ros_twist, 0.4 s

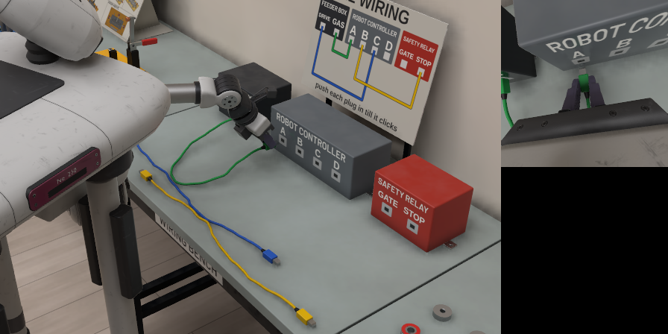R 865 -8 58, 53 -21 -82, -37 -93 0, 17. Base. Camera -581 -849 1049, 72 44 -54, 53 -85 0

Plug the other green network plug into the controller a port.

twist: {linear: {x: 0.027, y: -0.012, z: 0.001}, angular: {x: 0.00, y: 0.00, z: 0.02}}
gripper: {position: 0.000}
cmd_vel: {linear: {x: 0.000, y: 0.000}, angular: {z: 0.000}}
